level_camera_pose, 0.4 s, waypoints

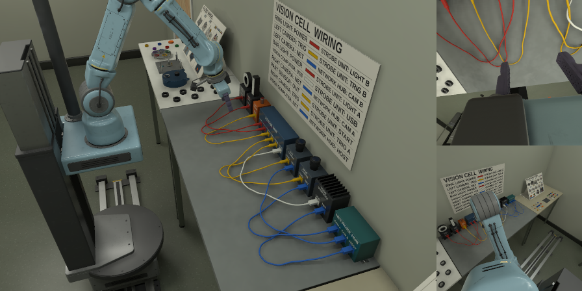R 12 673 1182, 27 96 8, 29 0 -96, 71. Base. Camera 863, -1 61 80, 100 1 0
R503668546527596508529500404071 B500500500

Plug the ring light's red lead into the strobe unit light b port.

done
